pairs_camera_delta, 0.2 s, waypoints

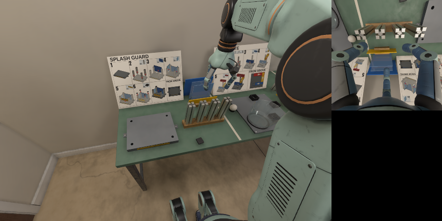R 216 -122 559, 0 67 75, -93 -26 24, 85, tips 0 -56 147, 41 24 147, -41 24 147. Base. Head -12 48. Camera 574, 0 -67 -74

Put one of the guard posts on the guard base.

position x=-14 y=+10 z=-2 rotation rx=+0.0 ry=+5.7 rz=+6.3 grip=-19 thumb thumb_x=+0 thumb_y=+8 thumb_z=+0 index index_x=-11 index_y=-6 index_z=+0 middle middle_x=+11 middle_y=-6 middle_z=+0 | base forward=+0 left=+0 turn_left=+0.0 | head pan=+0.2 tilt=+0.0
